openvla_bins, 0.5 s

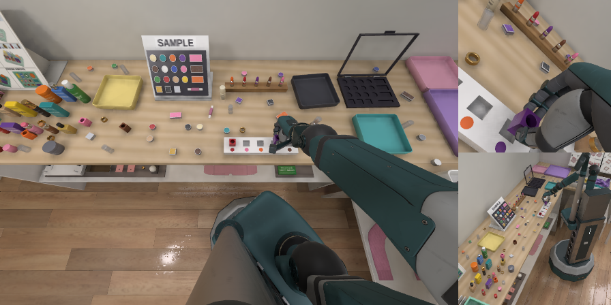R 180 -55 591, -1 36 93, -1 -93 36, 20, tips 15 29 124, 22 63 125, 5 64 125. Base. Head 52 69. Camera 606, 0 -36 -93

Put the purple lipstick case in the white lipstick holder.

128 132 138 128 128 128 12 130 128 127 128 128 128 128 128 128 128 128 128 128 128
